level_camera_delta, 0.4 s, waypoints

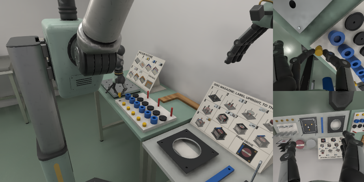R 313 123 399, 0 100 0, -50 0 87, 126, tips 0 -75 145, 23 74 147, 0 74 147, -23 74 147. L -121 563 1094, 0 100 0, 96 0 -27, 18, tips 0 20 144, 23 -95 135, 0 -16 146, -23 -95 135. Base. Camera 622, 0 45 89, 100 -1 0

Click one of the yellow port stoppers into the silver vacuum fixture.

R500500501500500500500 L480490590500500500485t500486495i500511507m500521491r500511507 B500500500
